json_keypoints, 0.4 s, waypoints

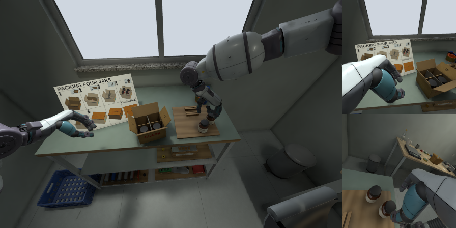R 573 -334 1015, 0 0 -100, -64 -77 0, 45, tips 21 13 153, 21 103 155, 9 54 93. L 561 241 1066, 6 -51 -86, -100 -3 -6, 21, tips 22 -37 153, 29 -79 155, 6 -78 154. Base. Head -14 46. Camera 160 -20 1500, 68 -17 -72, -25 -97 0
{"right": {"points": [572.3, -333.6, 1134.9, 593.2, -308.7, 1014.9, 551.9, -358.9, 1014.9], "thumb": [21.2, 13.2, 153.3], "index": [21.1, 103.0, 154.6], "middle": [8.7, 54.1, 92.6]}, "left": {"points": [553.4, 302.8, 1169.1, 540.7, 240.9, 1065.0, 581.3, 242.0, 1067.4], "thumb": [21.5, -37.3, 153.3], "index": [29.3, -78.6, 154.7], "middle": [5.8, -78.2, 154.0]}, "base": [0.0, 0.0, 0.000], "head": [-0.251, 0.800]}

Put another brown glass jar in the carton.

{"right": {"points": [571.7, -331.2, 1084.5, 590.9, -308.4, 964.5, 552.9, -354.5, 964.5], "thumb": [21.6, 18.5, 153.3], "index": [21.6, 97.6, 154.6], "middle": [8.7, 54.1, 91.7]}, "left": {"points": [553.4, 302.1, 1169.2, 541.1, 240.4, 1065.1, 581.4, 241.4, 1067.5], "thumb": [21.6, -37.1, 153.1]}, "base": [0.1, 0.0, 0.000], "head": [-0.251, 0.798]}
